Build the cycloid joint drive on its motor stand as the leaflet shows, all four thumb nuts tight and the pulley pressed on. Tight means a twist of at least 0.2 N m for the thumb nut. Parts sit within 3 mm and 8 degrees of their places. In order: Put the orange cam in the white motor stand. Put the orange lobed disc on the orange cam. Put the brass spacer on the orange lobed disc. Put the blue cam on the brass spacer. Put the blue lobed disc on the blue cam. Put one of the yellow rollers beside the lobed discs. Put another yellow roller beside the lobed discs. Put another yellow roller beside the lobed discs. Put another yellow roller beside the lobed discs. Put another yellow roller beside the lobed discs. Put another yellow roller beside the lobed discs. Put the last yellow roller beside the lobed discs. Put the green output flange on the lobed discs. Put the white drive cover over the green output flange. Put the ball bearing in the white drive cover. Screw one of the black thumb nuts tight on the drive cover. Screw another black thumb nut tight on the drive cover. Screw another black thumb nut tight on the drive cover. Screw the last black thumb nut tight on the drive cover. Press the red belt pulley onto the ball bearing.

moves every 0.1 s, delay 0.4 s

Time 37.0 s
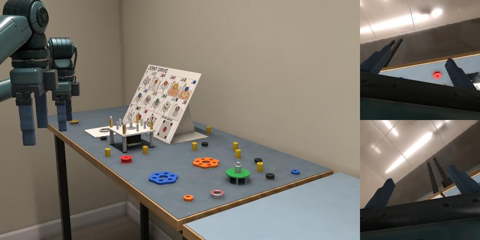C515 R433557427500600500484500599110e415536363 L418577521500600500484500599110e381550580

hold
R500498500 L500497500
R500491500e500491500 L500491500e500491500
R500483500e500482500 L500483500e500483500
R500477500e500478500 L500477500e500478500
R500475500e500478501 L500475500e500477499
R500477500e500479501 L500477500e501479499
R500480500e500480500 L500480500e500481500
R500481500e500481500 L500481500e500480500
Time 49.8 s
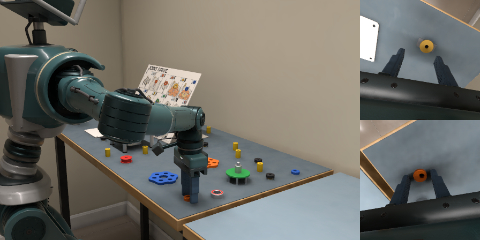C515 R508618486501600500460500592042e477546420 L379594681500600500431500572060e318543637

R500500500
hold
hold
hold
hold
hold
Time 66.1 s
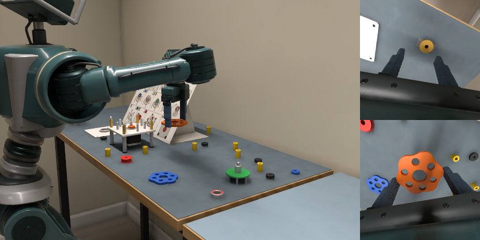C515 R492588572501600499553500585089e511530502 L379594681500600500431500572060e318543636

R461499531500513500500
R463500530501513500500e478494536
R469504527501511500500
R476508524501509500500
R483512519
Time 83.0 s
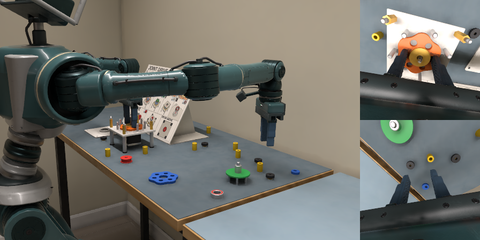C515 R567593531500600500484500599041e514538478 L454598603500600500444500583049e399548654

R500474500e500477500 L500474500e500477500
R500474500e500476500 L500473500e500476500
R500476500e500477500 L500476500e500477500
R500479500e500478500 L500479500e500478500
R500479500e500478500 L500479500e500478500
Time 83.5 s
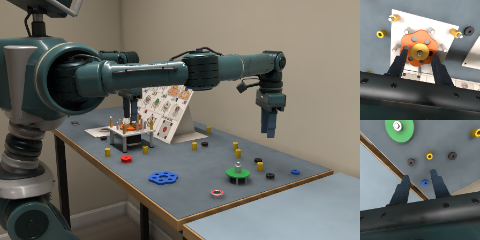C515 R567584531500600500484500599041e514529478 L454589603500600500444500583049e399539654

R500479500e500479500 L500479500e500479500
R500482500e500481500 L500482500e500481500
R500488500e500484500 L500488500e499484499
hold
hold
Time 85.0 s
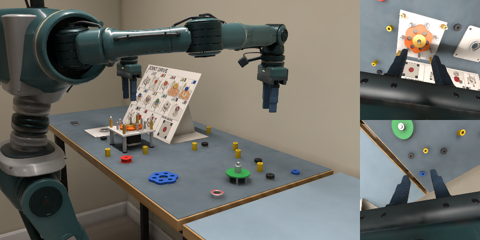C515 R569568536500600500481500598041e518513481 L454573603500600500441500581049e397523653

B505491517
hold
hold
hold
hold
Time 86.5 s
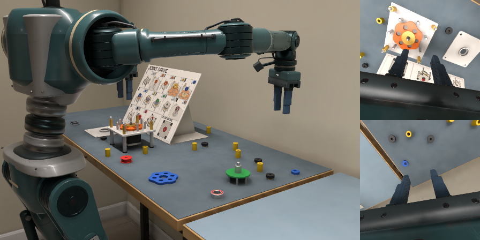C515 R583576545500600500470500595041e535517488 L445574612500600500432500574045e378523649

R506543490500502500500 L462503525500502500500
R502544496500502499503 L461502525500502501495
R501544499 L462502524500502501500
R500543500500500500496 L466502523
R500533501 L475501518501501500500
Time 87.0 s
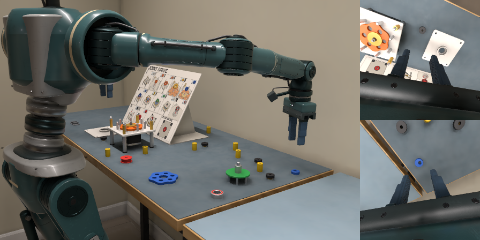C515 R590599534500600500475500597041e534527487 L424575626501600500435501576041e350522643

R501520502 L485500512
R501509501500500499500 L493500506
hold
hold
hold
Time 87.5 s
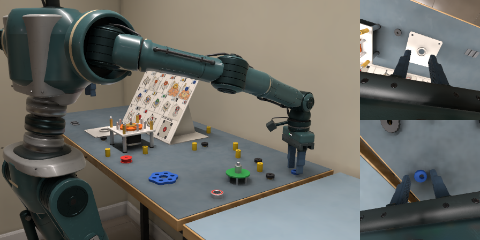C515 R591618534500600500476500597041e532537495 L408576637500600500437500578036e332521634

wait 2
R501500500500500500495
R502500501
R501500501500500500493
hold
R501499499500500500493
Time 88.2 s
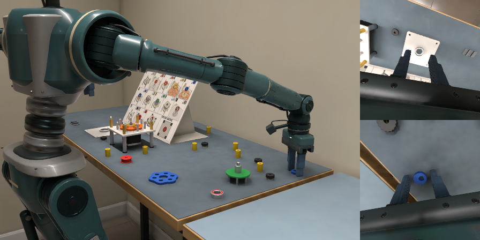C515 R591619534501600500476500597040e532538495 L408576637500600501437500578036e332520634

hold
R500500501500500500493
hold
R500500500500500500493
R500500499500500500504
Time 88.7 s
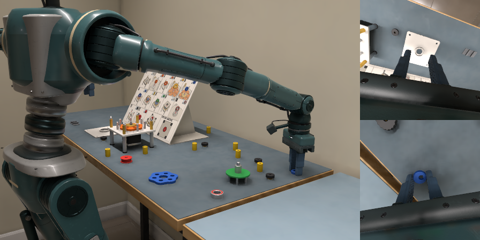C515 R592618534501600500476500597025e532538496 L408576637500600501437500578036e332520634

hold
hold
hold
hold
hold
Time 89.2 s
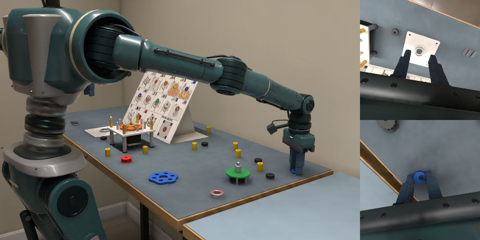C515 R591618534501600500476500597025e532538495 L408576637500600501437500578036e332521634

R499493500500502500500
R497484500500503500500
R495476500500506500500
R493471500500510501500
R490474500500514501500
R485480502500516500500
R481484504500517500500e501485483
R478485505500517501500
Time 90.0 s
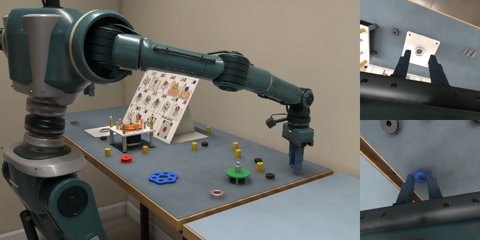C515 R590611534501600500483500599025e534532489 L408576637500600500437500578036e332520634

R475486507500517501500
R473487510500517501500
R472489511500517500500
R470491511500517500500
R469493511500517501500
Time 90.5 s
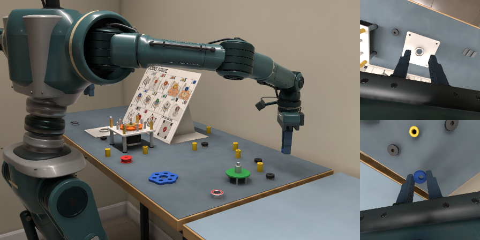C515 R580600536500600500514500599025e534524479 L408576637500600500437500578036e332521634

R467494512500517501500
R467494513500517500500
R468493513500517500500
R468493512500517501500
R468493512500517501500
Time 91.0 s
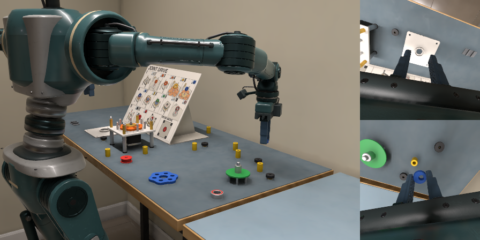C515 R563595542500600500545500589025e533522475 L408576637500600500437500578036e332521634

R469493512500517500500
R470494512500517500500
R470495513500517500500
R469495514500517501500e502495512
R468496513500517501500
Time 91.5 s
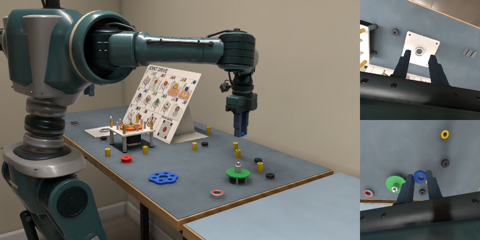C515 R545591549500600500571500571025e534521477 L408576637500600501437500578036e332521634

R468496514500517500500
R468496514500517500500
R467496515500517500500
R466497515500517500500
R466497515500518500500
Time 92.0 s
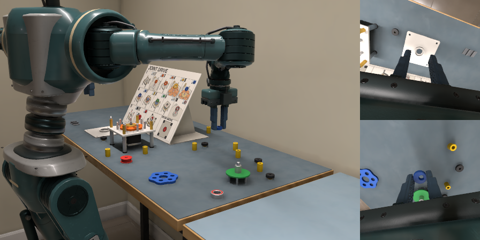C515 R528588556500600499590500544025e534519483 L408576637500600501437500578036e332520634

R466497515500518501500e499497525 Le500501500
R466497516500517501500
R468498517500517500500
R469499516500517500500
R469499516501517500500
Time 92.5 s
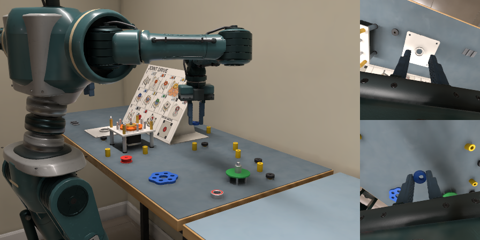C515 R510586564500600499599500513025e534519496 L408576637500600501437500578036e332520634

R469498517501517500500
R470499517500517500500
R472499517500517500500
R472500518500517501500
R472500518500517501500
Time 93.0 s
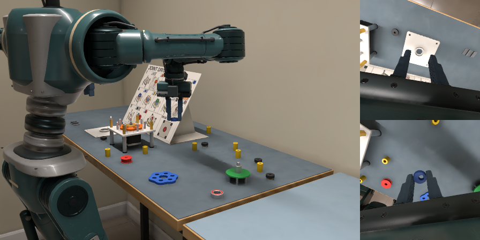C515 R492585573500600500598500480025e531519511 L408576637500600501437500578036e332520634

R473500518500517500500
R474500518500517500500e484498528
R475501520501517500500
R476501521501517500500
R475502522500517500500
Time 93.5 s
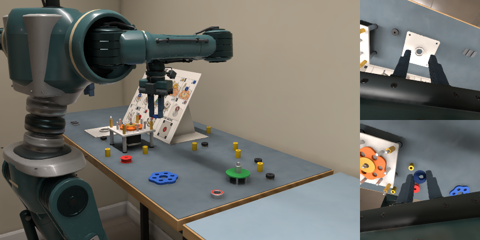C515 R476585583499600500587501450025e524521527 L408576637500600501437500578036e332520634

R475503523500517500500
R477508523500514500500
R479513523500512500500
R485514518501508500500
R491511511501505500500
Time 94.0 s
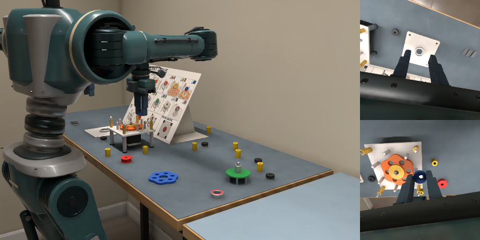C515 R462586594500600500566500425025e513521542 L408576637500600501437500578036e332521634

R497506505
R499502502
hold
hold
hold
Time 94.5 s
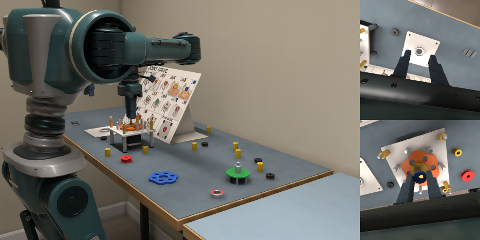C515 R454592603500600500552500414025e505525549 L408576637500600501437500578036e332521634

R500501499
R499503498
R499504499
R499504500
R500504500
R500503500
R500503500
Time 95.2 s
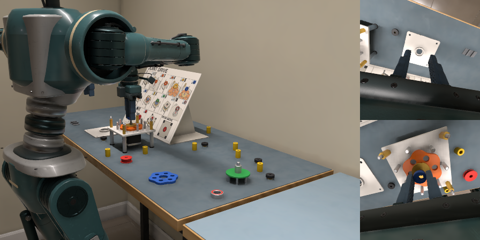C515 R453593603500600500552500415025e505526549 L408576637500600500437500578036e332521634

R500504500
R500504500
R500504500
R500504500
R499504500
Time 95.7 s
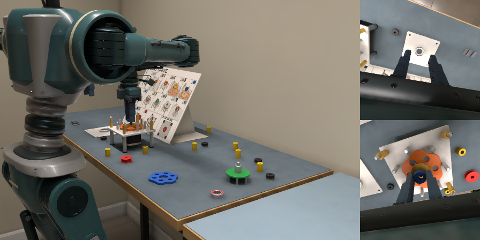C515 R453595603500600500552500415025e504527549 L408576637500600501437500578036e332521634

R499504499
R499503499
R499504499
R499504499
hold
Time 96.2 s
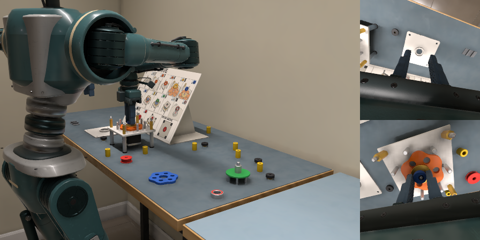C515 R453597603500600500552500415025e504528549 L408576637500600500437500578036e332521634

hold
R500500500
hold
hold
hold
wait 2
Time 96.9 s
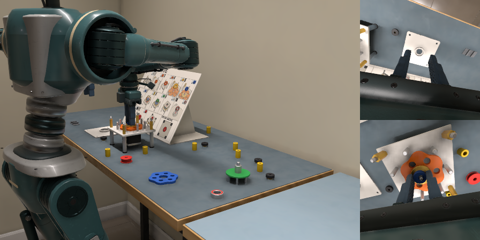C515 R453597603500600500552500415025e504528549 L408576637500600500437500578036e332521634

R499500499500500500514
R499500499500500500510
hold
hold
hold
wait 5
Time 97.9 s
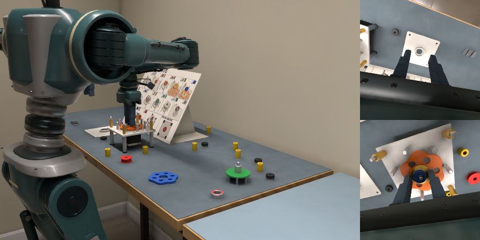C515 R453597603500600500552500415035e504528549 L408576637500600500437500578036e332521634

R500493500
R501484499500499500510
R504475493500498500500
R509471485500497500522
R515480474499496500500
R520493465499495500516
R522501460500495500500
R522503459500496500514
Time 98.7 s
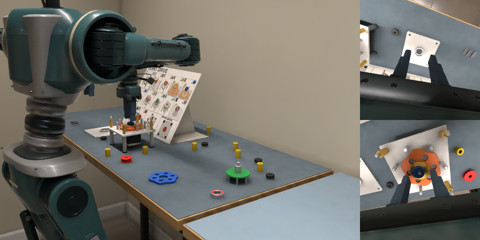C515 R454589601500600500554500416049e508523547 L408576638500600500437500578036e332521634

R522506458499496500500
R522508458499495500513
R520509458499495500500
R519510457499496500507
R519511457500496500500
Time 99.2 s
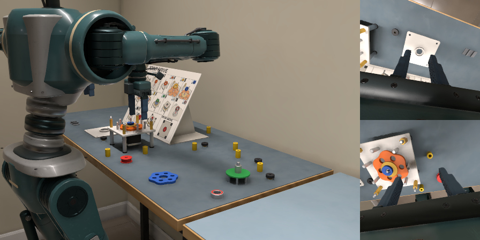C515 R465587581500600500561501421081e523521529 L408576637500600500437500578036e332521634

R519512457500496500500e513501454
R518514457499496500500e510500454
R518515457499496499504
R518517458500496499500
R517520459500496500503
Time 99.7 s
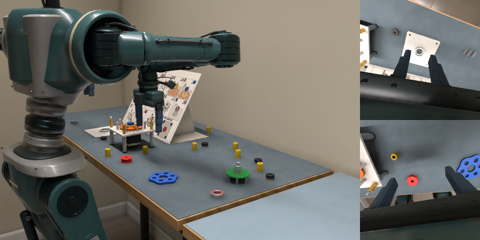C515 R476592557499600500567501426097e533523505 L408576637500600500437500578036e332521634

R514524462499496500500
R511527466499496500500
R506530472500497500500e493508472
R503532478
R501527488
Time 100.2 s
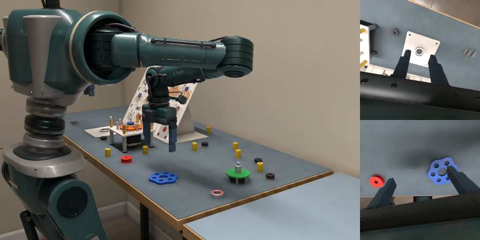C515 R486602534500600500573500431104e534526478 L408576637500600500437500578036e332521634

R501518496
R501509500
hold
hold
hold
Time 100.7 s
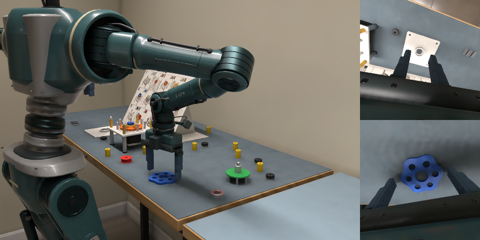C515 R488617523500600500575500434104e531531469 L408576637500600501437500578036e332520634

R500499500500501500495
R501500500500502500500
R501500500500501500493
R501500500500500500493
R500500500
R500500500500500500493
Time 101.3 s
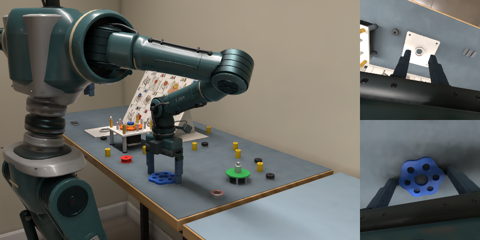C515 R489618523500600500575500433099e531532469 L408576637500600500437500578036e332520634

hold
hold
hold
R500500500500500500493
R500500500500500500504
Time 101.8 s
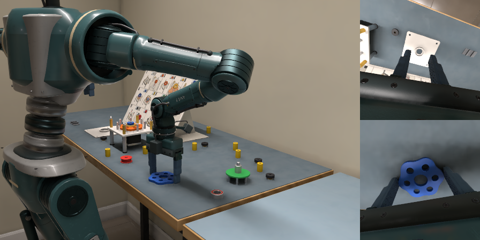C515 R489619523500600500574500433089e531532469 L408576637500600501437500578036e332520634

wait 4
R500493502
R500485504500499500500
R500475509500496500500
R498468515500493500500
R495467523499491500500e508483527
R491470530499490500500
R488472536500489500500
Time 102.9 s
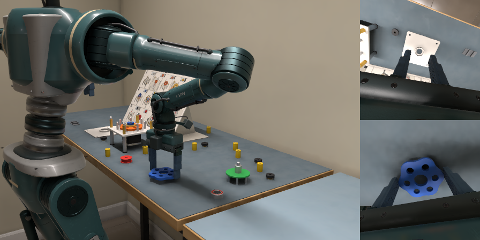C515 R489612525500600500576500435089e531529469 L408576637500600501437500578036e332520634

R485475539500489500500
R484479540500489500500
R484482540500488500500
R485484541500488500500e492489547
R484486542501487500500
